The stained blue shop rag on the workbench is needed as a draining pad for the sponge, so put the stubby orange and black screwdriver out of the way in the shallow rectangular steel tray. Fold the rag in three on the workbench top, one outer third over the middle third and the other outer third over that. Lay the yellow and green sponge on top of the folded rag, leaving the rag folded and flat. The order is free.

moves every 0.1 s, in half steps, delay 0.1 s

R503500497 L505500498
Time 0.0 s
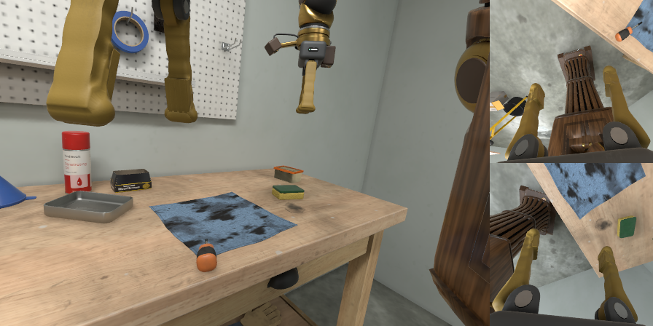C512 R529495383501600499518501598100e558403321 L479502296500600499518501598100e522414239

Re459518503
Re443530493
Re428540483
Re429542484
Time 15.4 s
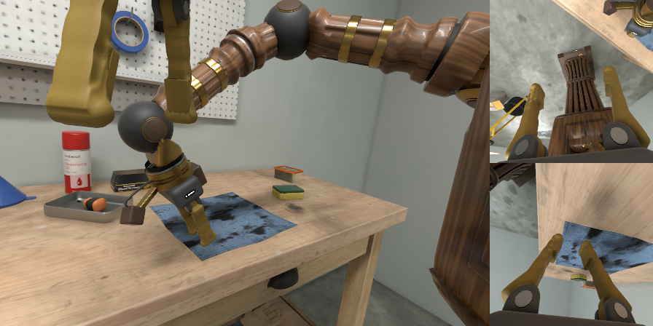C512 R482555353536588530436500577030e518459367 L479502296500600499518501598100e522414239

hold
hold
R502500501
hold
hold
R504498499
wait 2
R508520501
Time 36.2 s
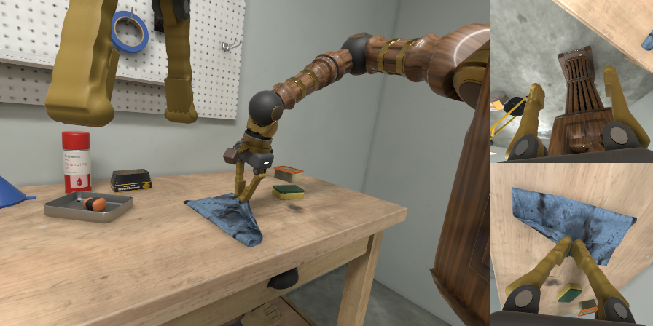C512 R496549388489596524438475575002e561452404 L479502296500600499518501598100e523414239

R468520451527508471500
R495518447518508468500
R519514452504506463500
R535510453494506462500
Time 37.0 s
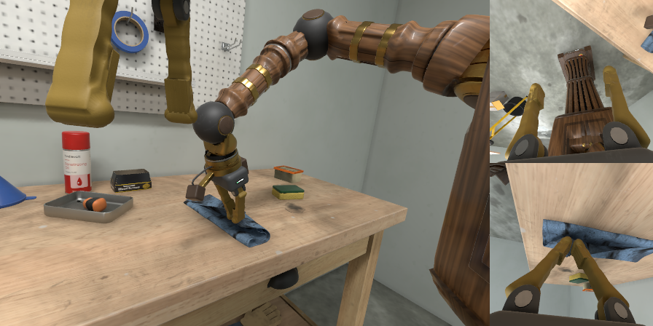C512 R498555372527592529436495576002e536453388 L479502296500600499518501598100e522414239

R508498494
hold
hold
hold
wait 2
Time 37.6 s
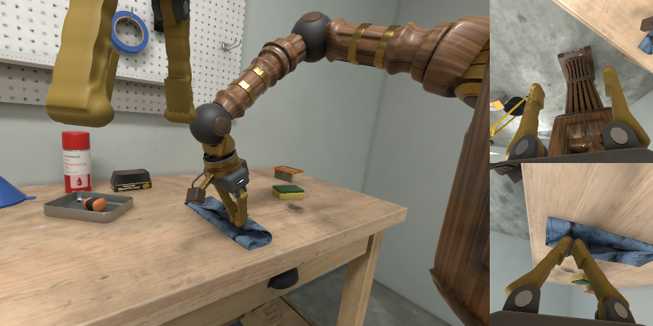C512 R499555371530592526435500576002e535455388 L479502296500600499518501598100e522414239

hold
R504498499501500498500
hold
hold
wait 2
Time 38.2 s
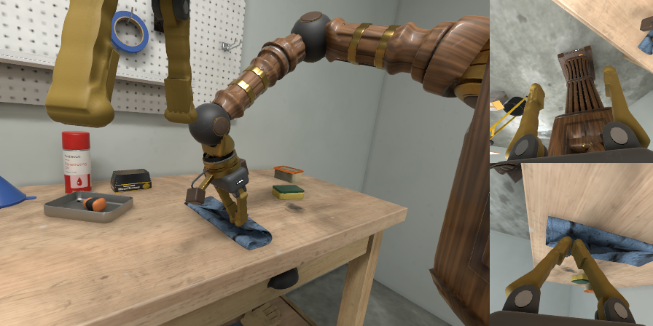C512 R499555371531591526435500576002e534455387 L479502296500600499518501598100e523414239

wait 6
R516500510
R527502520
R535504527
R534502529
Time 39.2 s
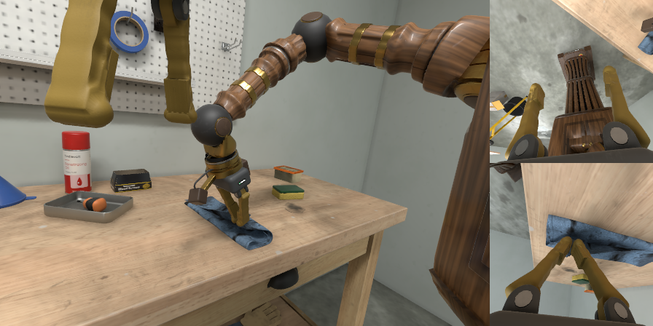C512 R501555372531591526435500576002e536455389 L478502296500600499518500598100e523414239

R527502520
hold
hold
hold
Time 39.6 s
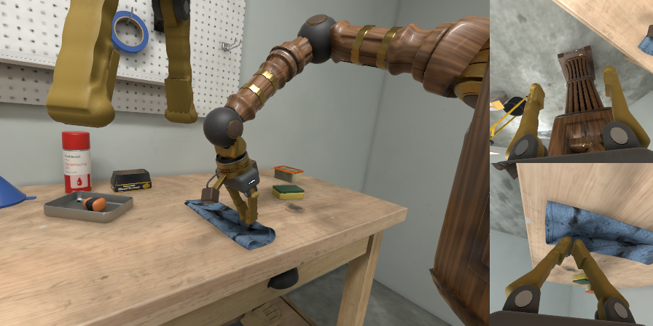C512 R505556376531591526435500576002e539454391 L479502296500600499518501598100e522414239

R501508496
R497516490500500500534
R497516490
hold
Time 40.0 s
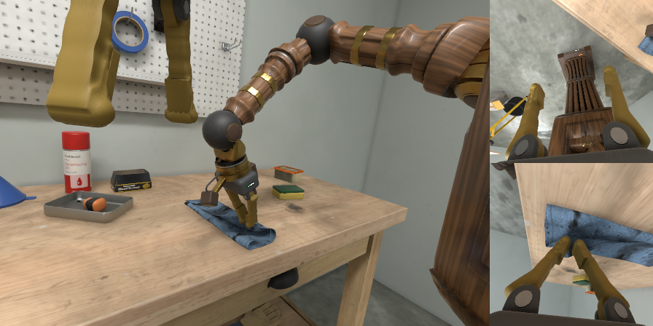C512 R504558375531591526435500576021e537455390 L479502296500600499518501598100e523414239

hold
R506500500
R509508499
R514514496
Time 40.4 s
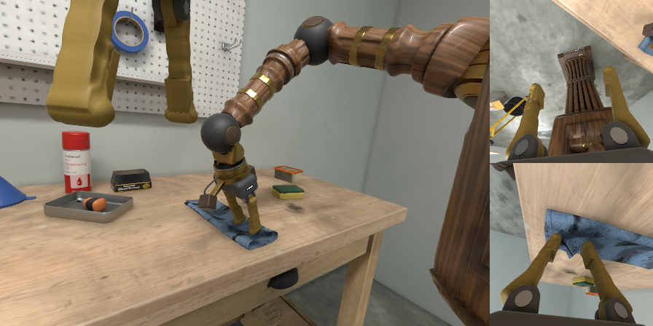C512 R504559374531591526435500576036e537456390 L479502296500600499518501598100e523414239

R526514481e482524492
R536508464
R545502450
R546494448499502502540
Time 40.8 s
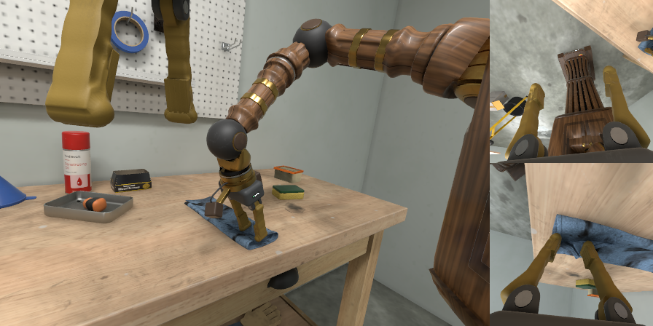C512 R508561371531591526435500576036e537457390 L479502296500600499518501598100e522414239

R542462466499502504540
R536432494498504506540e534470518
R535426540495508509539e573472547
R540444580493512513500e600490565
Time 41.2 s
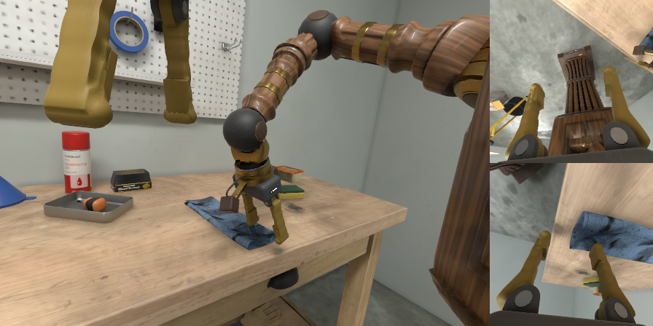C512 R514554366529592525436499577079e539452391 L478502296500600499518500598100e522414239

R545470609490514516500e620514574
R547488620490514516500e626530569
R548496625490514516500e628546559
R553496629492516516500e632562548
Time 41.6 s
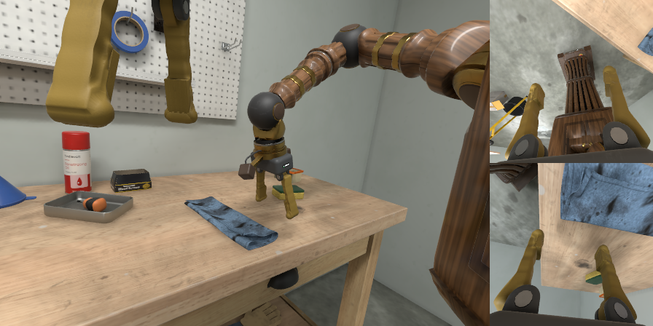C512 R520549383522596517443499582088e563452405 L479502296500600499518500598100e522414239

R558496632493516514500e639594538
R558496630493514514500e638632525
R553500622492512516500
R549502621492514518500
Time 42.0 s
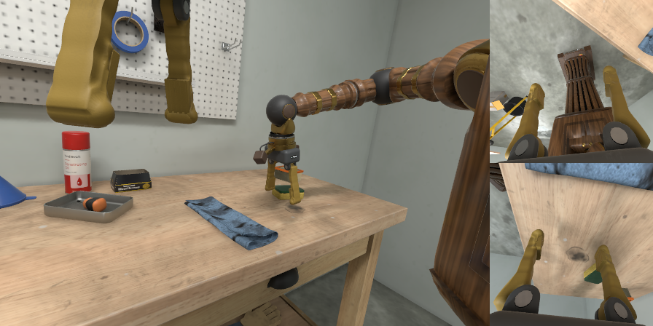C512 R527549404513599510450498586088e593472413 L479502296500600499518500598100e522414239

R551502622492514516500
R553502622492514516500
R551502622492512516500e511516493
R548502623492512516500e498504499
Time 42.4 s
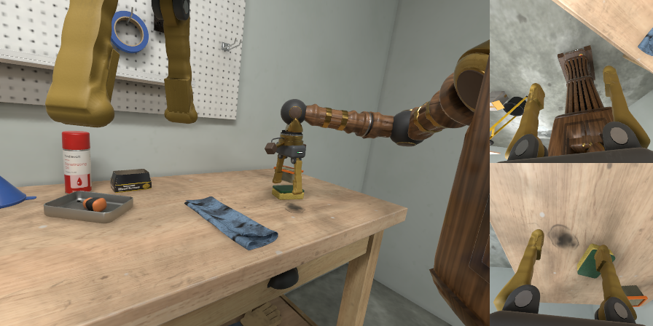C512 R534550425503600503458499591088e609498408 L479502296500600499518500598100e522414239

R546500622492512516500e486480510
R543498614492512516500e479460518
R533498581494510511500
hold
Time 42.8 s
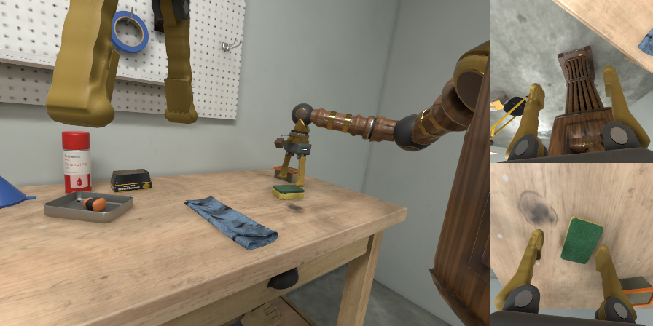C512 R541550445493600497465501594088e613501406 L479502296500600500518500598100e522414239

R508496513501502503500
hold
hold
hold
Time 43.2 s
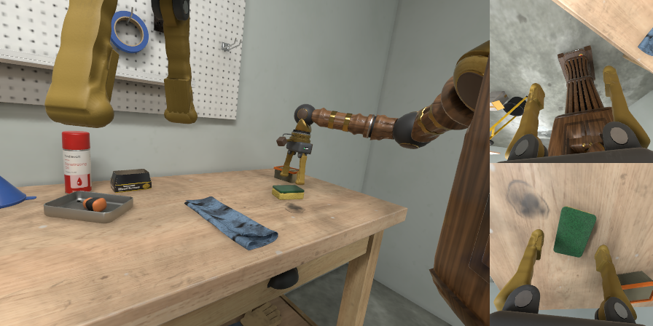C512 R542550449491600497467500594088e612499406 L479502296500600499518500598100e522414239

R499530496
R498558495
R499568496e465482515
R502552494e465484515
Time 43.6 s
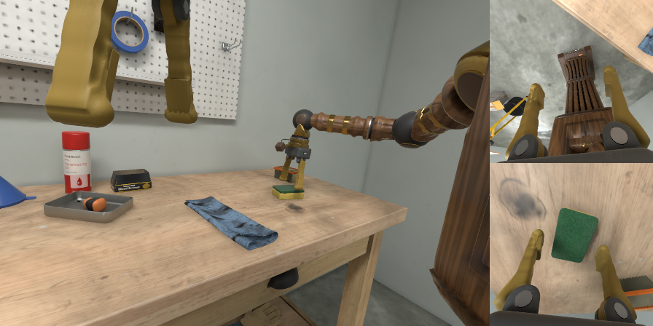C512 R542556449492600497467500594088e612499407 L479502296500600499518500598100e522414239

R504528495e468484514
Re472480514
R503500492
R503498491500498500462
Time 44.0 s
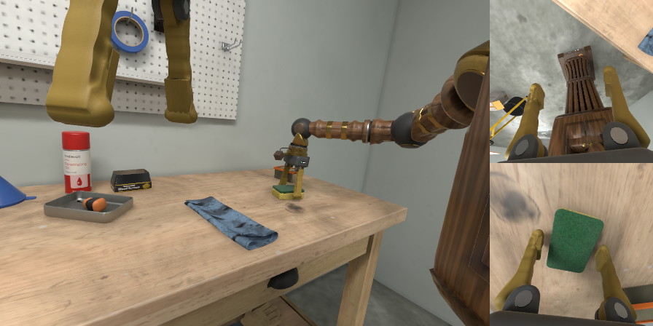C512 R542561450492600497467500594088e611499407 L479502296500600499518500598100e522414239

hold
hold
hold
hold
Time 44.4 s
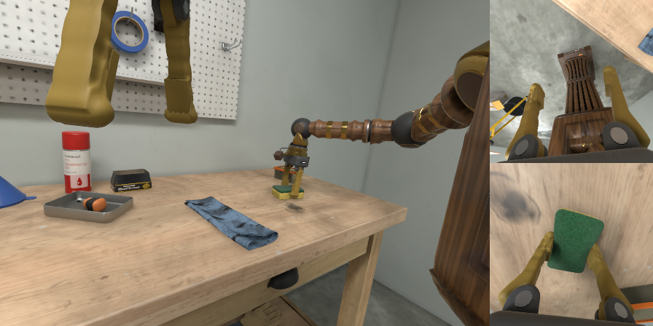C512 R541561449492600497467500594052e611499407 L479502296500600499518501598100e522414239

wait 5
R503500491
hold
hold
R492464480497508501500
R480432467497520501500
R460418450499532502500e469468517
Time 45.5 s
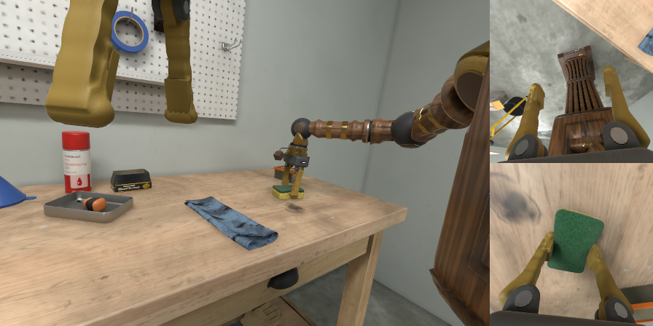C512 R541559448492600497469500595051e611498407 L479502296500600499518501598100e522414239

R448432435500538500500
R441456426500542500500
R440474424498544499500
R439488421497546501500e441410530
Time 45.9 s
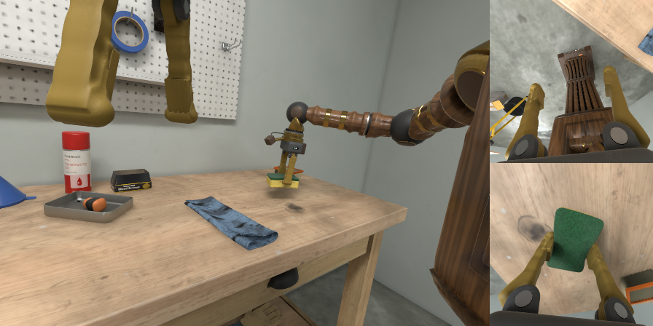C512 R531548439492600500492499600051e609496408 L479502296500600499518501598100e522414239

R439494419497546501500e429388533
R440496418497546501500
R440498418497546501500
R441496420497546501500
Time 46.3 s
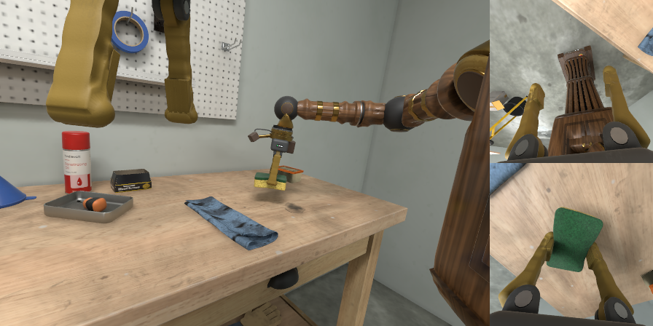C512 R521547428492600502516499599051e604487411 L479502296500600499518501598100e522414239

R440496422499546502500e370352503
R438496423499548502500
R434498422499548502500
R432498421499548502500
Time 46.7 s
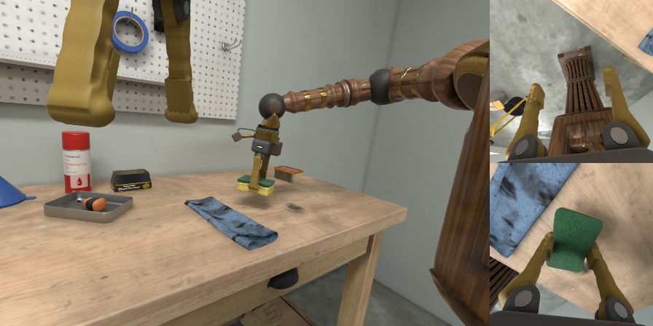C512 R508547413493600505546499589051e585465412 L479502296500600499518501598100e523414239

R433502419499546502500
R436508423497544501500
R444518430497540501500
R455538446499532502500
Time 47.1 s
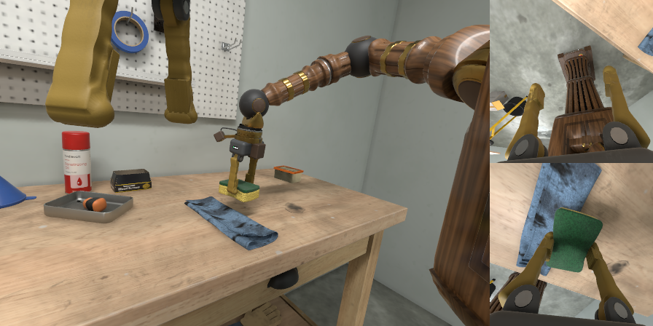C512 R497548402494600507566499575051e571456408 L479502296500600499518501598100e523414239

R471554462499524502500
R486556480
R497546490499506502500e443532482
R503528497
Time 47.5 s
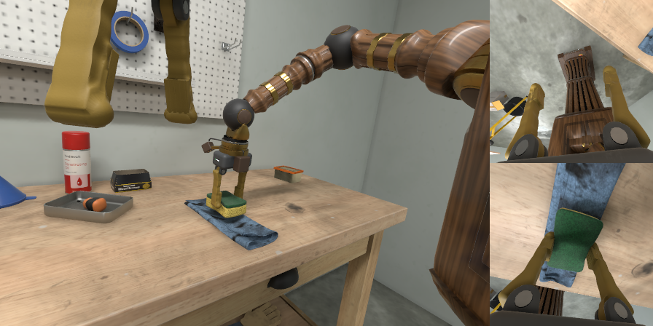C512 R490556394495600507577499564051e557454403 L479502296500600499518501598100e523414239

R504512499
hold
hold
hold
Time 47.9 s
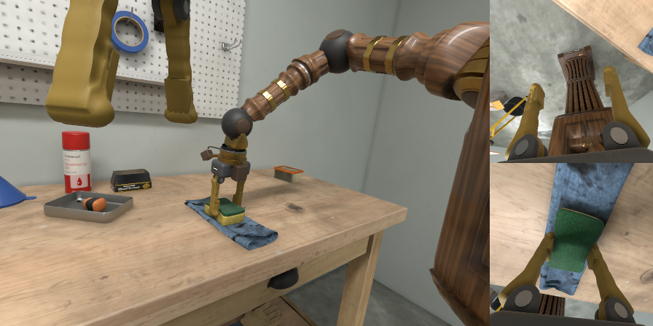C512 R490560394495600507577500563051e555456403 L479502296500600499518501598100e522414239

hold
hold
R508496503
hold
hold
R506496500
R506496500
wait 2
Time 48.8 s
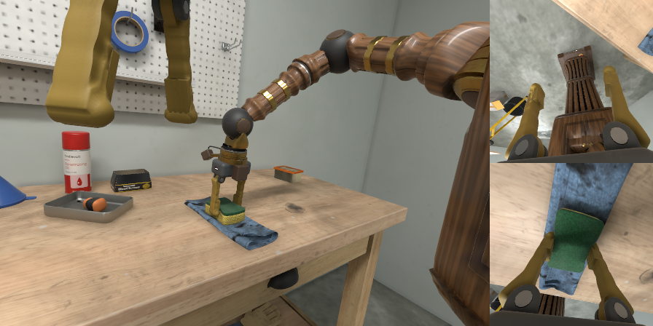C512 R490559394495600507577500563051e556456403 L479502296500600499518501598100e522414239

R506498500500500500521
hold
hold
hold
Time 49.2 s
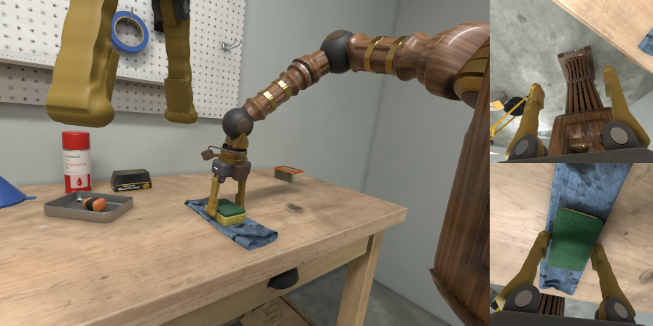C512 R490559394494600507577500563072e556457403 L479502296500600499518501598100e522414239

R506482500
R506456500
R515432495
R528418486e515476499
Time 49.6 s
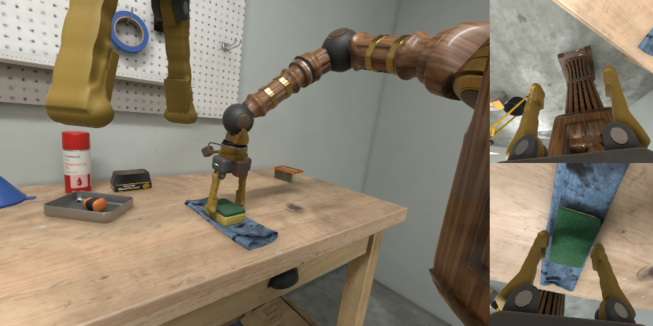C512 R491554394494600507577500563072e558454403 L478502296500600499518501598100e522414239

R544412477e525472500
R555412469e535474504
R564412463e539474503
R569414461e539478503
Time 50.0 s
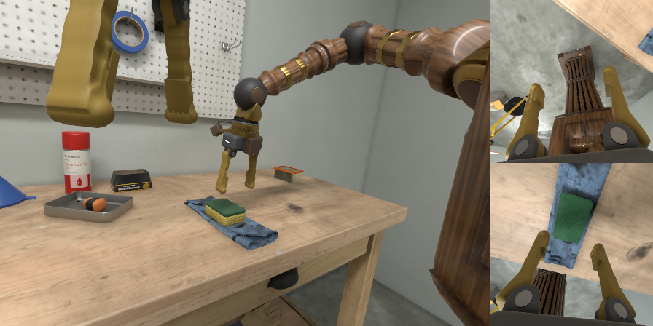C512 R497541390494600507577501563072e567450405 L479502296500600499518501598100e522414239

R560430468
R541456480
hold
hold
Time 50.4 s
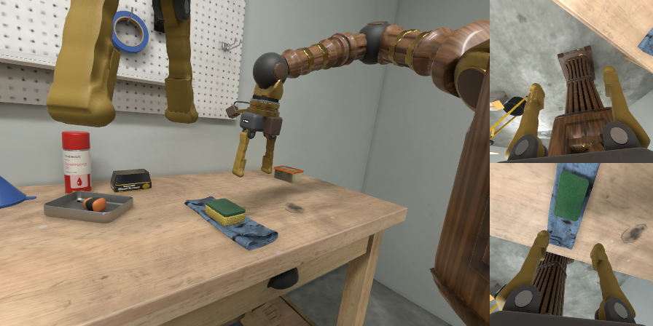C512 R505531384494600507577501564072e578449407 L479502296500600499518501598100e522414239

hold
hold
hold
hold
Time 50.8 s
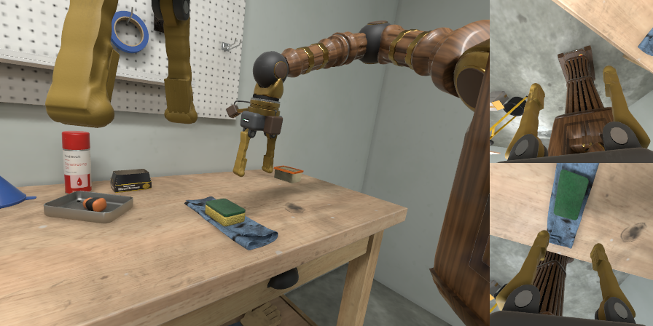C512 R505531384494600507577500563072e578448407 L479502296500600499518501598100e522414239

hold
hold
hold
hold
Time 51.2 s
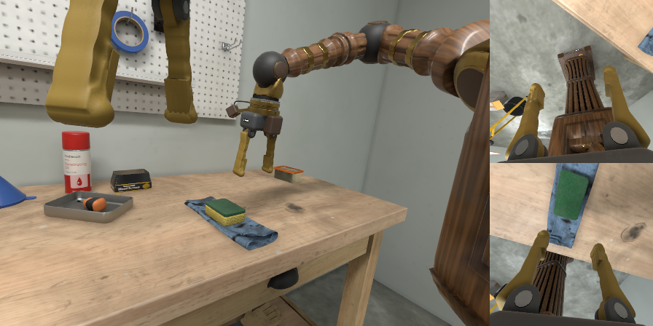C512 R505531384494600507577500563072e578448407 L479502296500600499518501598100e522414239

done
